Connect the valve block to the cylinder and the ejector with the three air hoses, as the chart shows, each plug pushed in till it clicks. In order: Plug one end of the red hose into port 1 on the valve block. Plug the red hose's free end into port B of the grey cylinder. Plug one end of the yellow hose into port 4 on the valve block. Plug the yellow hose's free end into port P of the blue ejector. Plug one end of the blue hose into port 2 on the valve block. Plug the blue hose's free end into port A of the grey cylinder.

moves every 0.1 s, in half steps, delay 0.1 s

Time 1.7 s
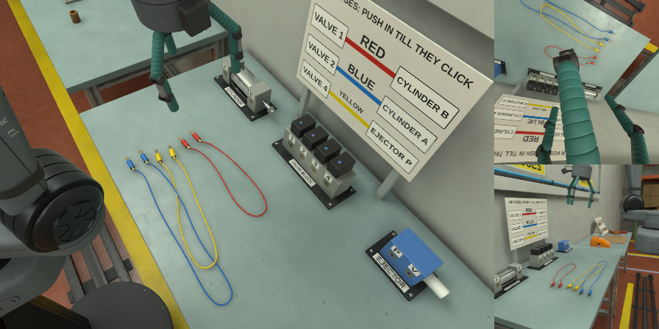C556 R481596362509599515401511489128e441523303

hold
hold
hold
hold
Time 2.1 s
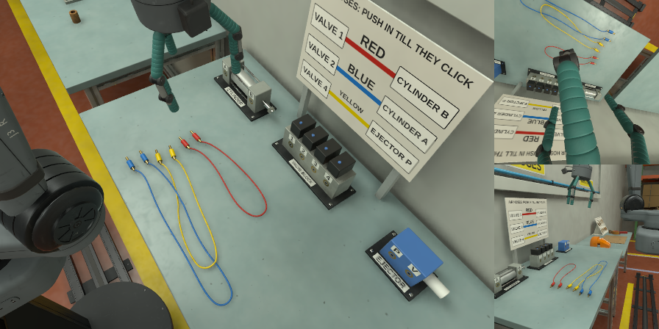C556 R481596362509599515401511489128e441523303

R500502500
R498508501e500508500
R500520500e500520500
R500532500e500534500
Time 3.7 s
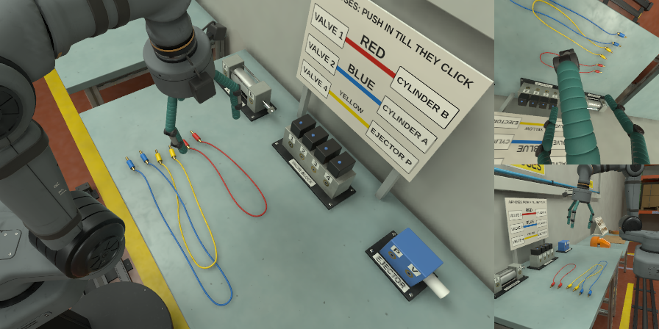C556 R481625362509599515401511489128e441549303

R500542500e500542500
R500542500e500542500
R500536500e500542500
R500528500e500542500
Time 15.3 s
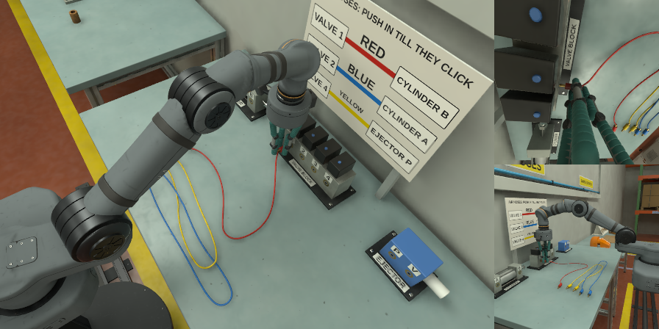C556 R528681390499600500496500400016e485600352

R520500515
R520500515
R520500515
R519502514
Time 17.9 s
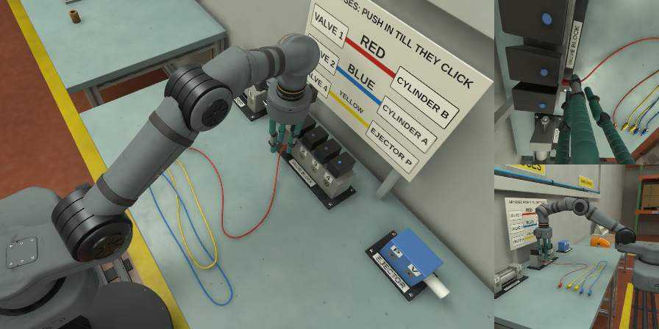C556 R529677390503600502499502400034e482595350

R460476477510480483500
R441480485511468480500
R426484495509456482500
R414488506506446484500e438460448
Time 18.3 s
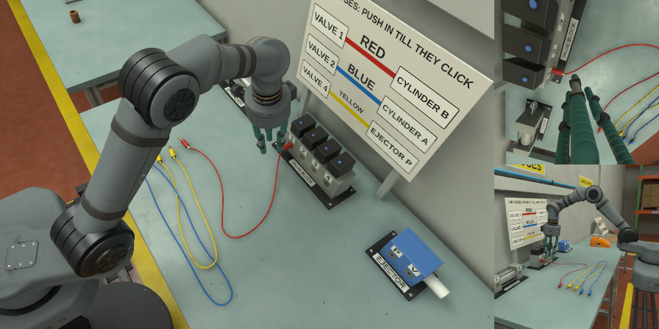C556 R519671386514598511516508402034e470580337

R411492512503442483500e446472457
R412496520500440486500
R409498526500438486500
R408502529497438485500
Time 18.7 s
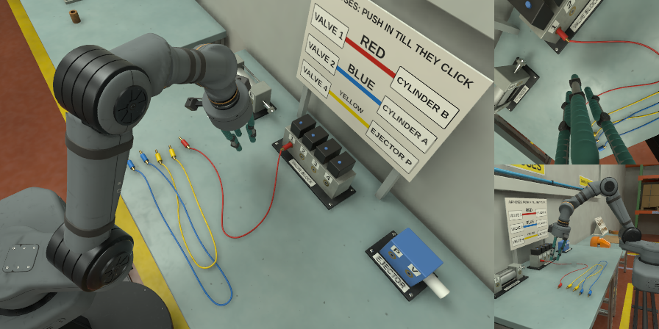C556 R501669388521595522556506418034e457572328

R409504526496438483500
R407508528495438482500
R409510526495440482500
R413516529495442482500
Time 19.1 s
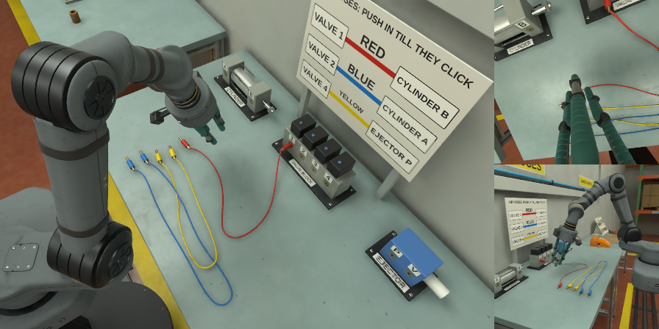C556 R478670395522593530590492457034e446569326

R421522526493448483500
R440522519492462488500
R462518512494476492500
R482510505498488497500
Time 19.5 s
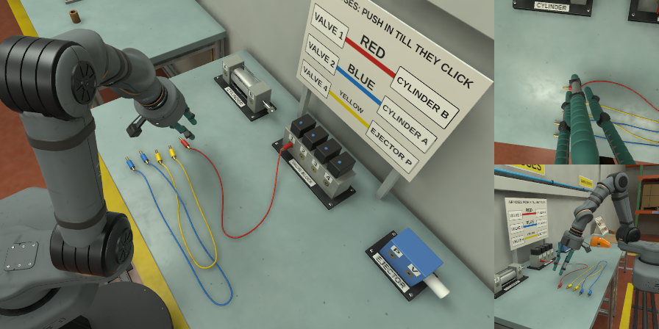C556 R464674399522592533597481488034e442569329

hold
hold
hold
hold
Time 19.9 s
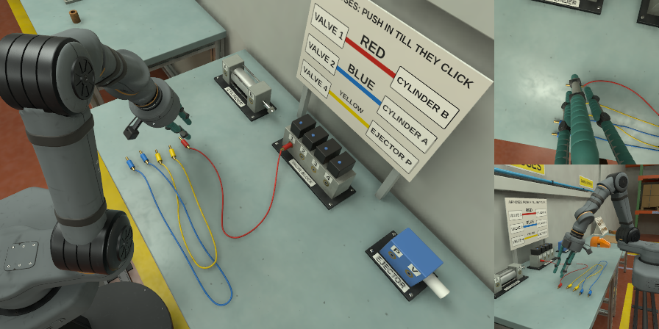C556 R462675400522592534598479494034e441569331

R500500500
hold
hold
R502502499495500503500
R502506496490502507500
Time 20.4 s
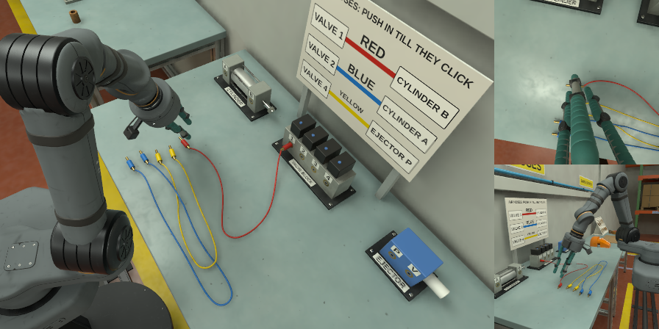C556 R462675400522592533598479493034e441569331

R502514496480506514500
R501522497470508520500
R501530497465510527500
R501536497465510527500
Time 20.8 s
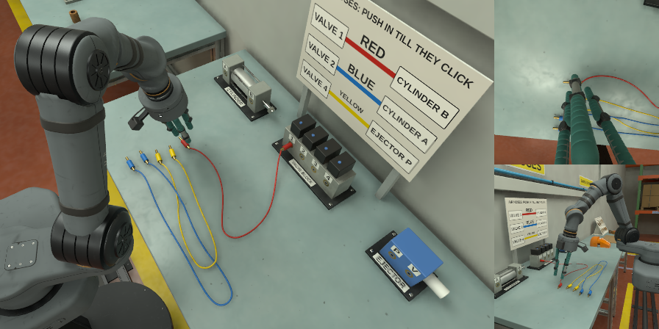C556 R462679399508599512599493490034e446573342

R501544497475508517500
R499548498488504508500
R498540497
R501526497500500500500
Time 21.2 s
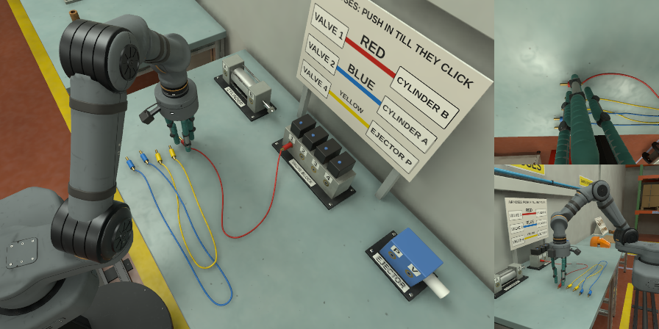C556 R462688399500600500599500487034e449579352

R502512499
R502504499500500500475
R500500500
hold
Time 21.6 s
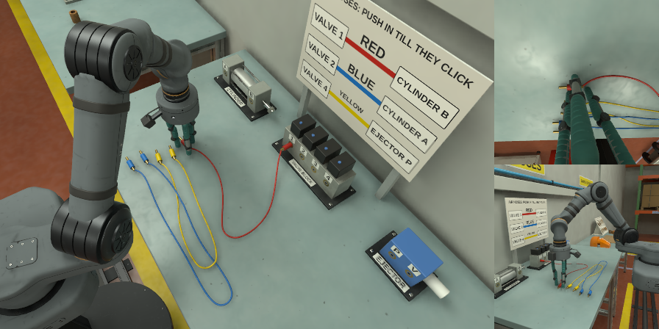C556 R462690398500600500599500487030e450580354

hold
hold
hold
hold
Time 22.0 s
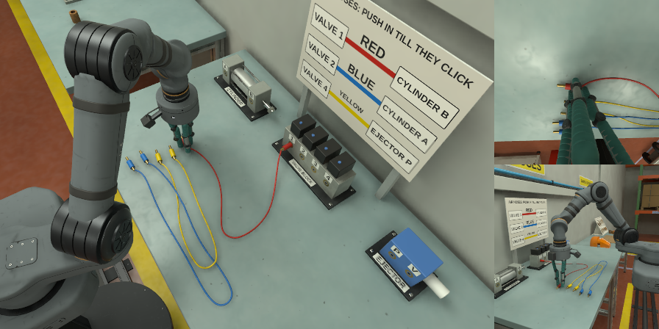C556 R462690399500600500599500487018e450580354

hold
hold
hold
R502492499
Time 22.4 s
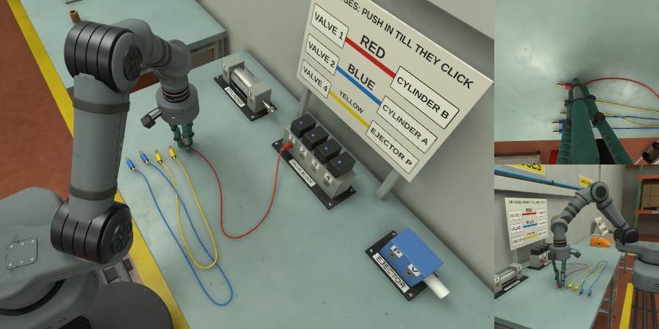C556 R462690399500600500599500487017e450580354

R502482499
R502470499
R500464500
R500468500
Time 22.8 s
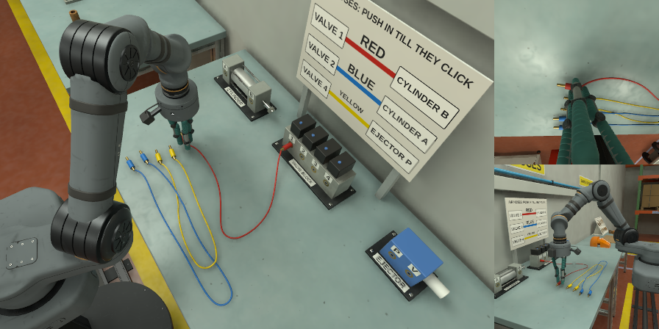C556 R462686398500600500599500487017e450579352

R500478500
hold
R500496500
R500500500
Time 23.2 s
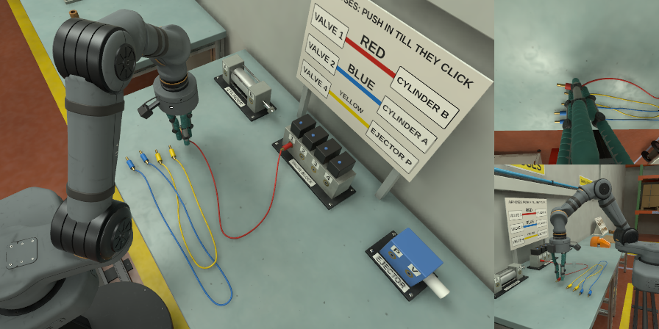C556 R462681398500600500599500487017e449577350

hold
R501500502502500499500
R503494505505508497500
R508486509510516493500
R519474516519530492500
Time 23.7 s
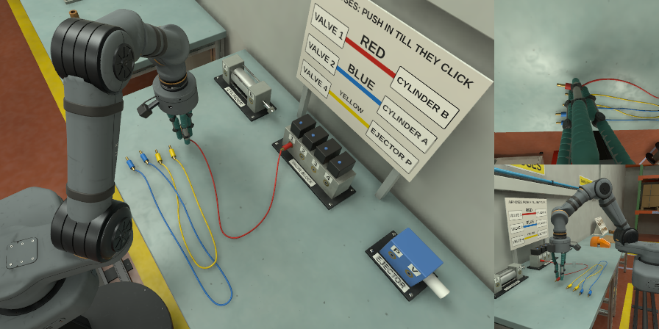C556 R463681399501600502599499483017e448576349

R528466522526542492500
R533466526527550496500
R537470533528556502500
R539480536525560512500
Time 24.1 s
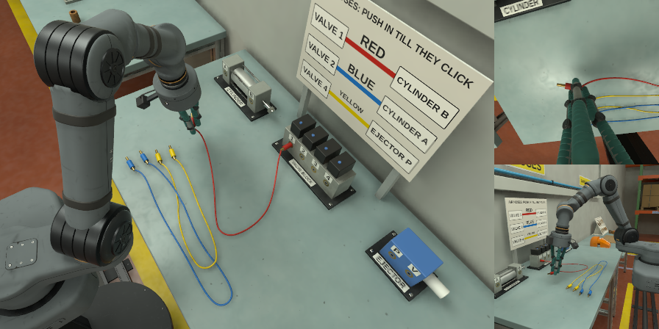C556 R469674404509598518588501452016e447573342

R539488539519558521500
R539496539515556529500
R538502537511556534500
R539510536508554536500
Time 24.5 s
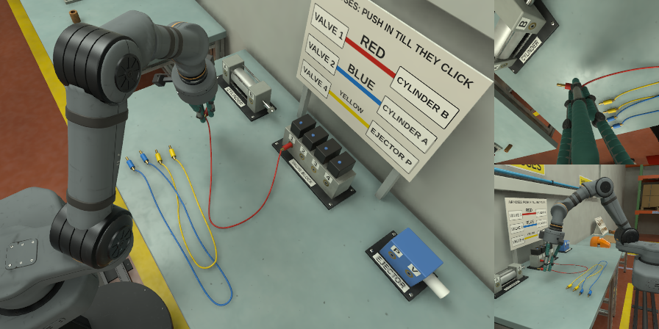C556 R477672412503596528557521421016e453574343

R541516535506550540500
R545526537505548543500
R548534538502544542500
R545530534500534532500
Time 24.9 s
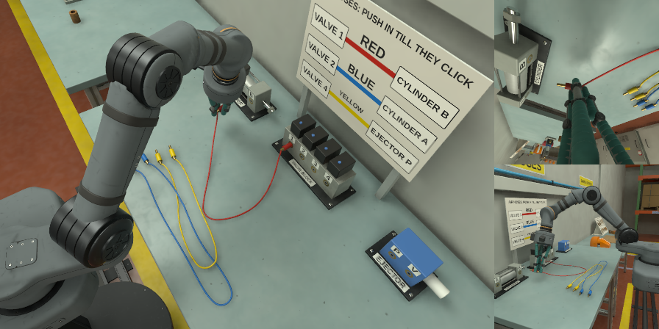C556 R487676420484593532515534407016e465583350

R542522532499524520500
R530512523501514509500
R522506514501506504500
R517502510501504502500
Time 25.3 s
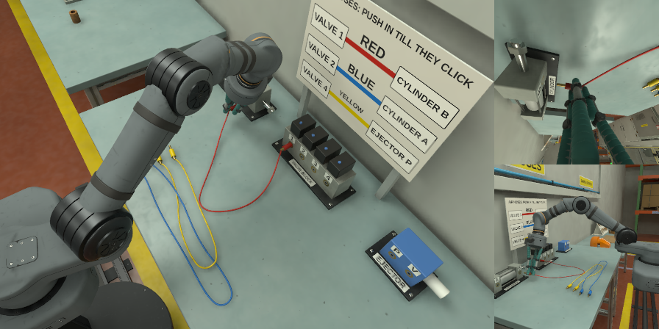C556 R494680426476591535495535406016e475595357

R514502510
R506502505500502500500
hold
R500500500
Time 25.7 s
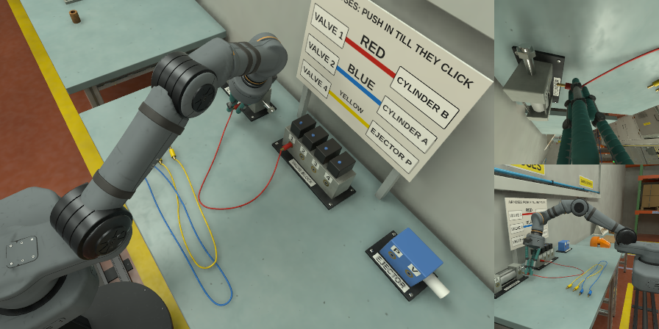C556 R497681428476591535493535406016e477598359

hold
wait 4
R507500503
R512502506
R512502506
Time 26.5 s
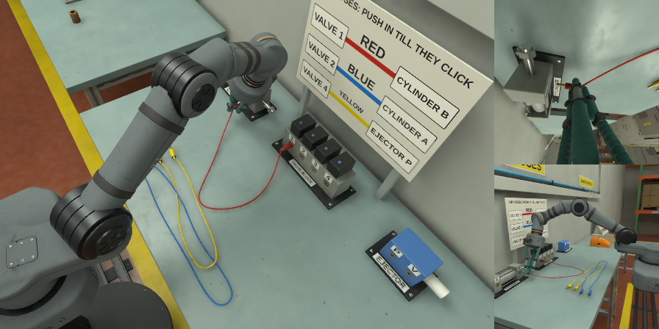C556 R497681428476591535493535406016e477598359

R512502506
R511500505
R510500508
R510500508
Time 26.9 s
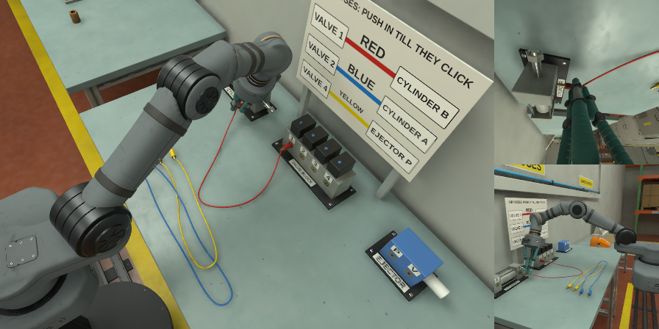C556 R500681429476591535493534406016e479601361

R509500506
R507500503
hold
hold
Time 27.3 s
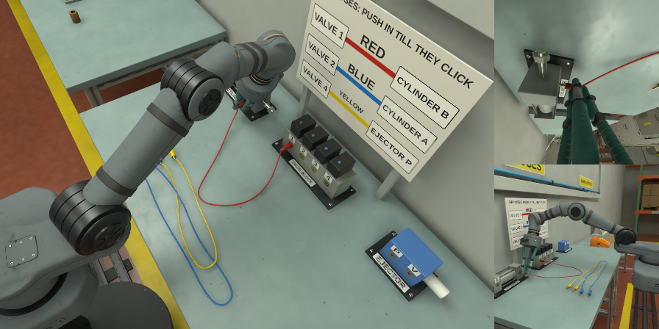C556 R501681430476591535493534406016e479603362

R512500506
R520500511
R522502514
R521502512
